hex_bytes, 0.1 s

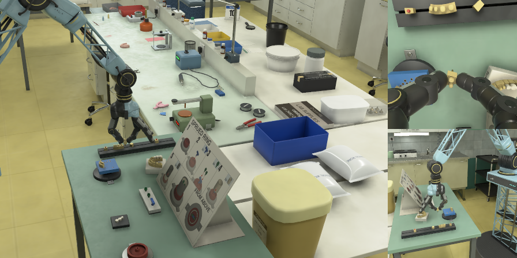R -250 1004 1776, -1 100 0, 97 1 24, 10, tips 0 -18 176, 30 110 169, 0 15 178, -30 106 171. Camera 1974, 1 47 88, 100 -3 0

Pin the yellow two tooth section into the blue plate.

777755807811817957FFF800800800800800800800800800800800800
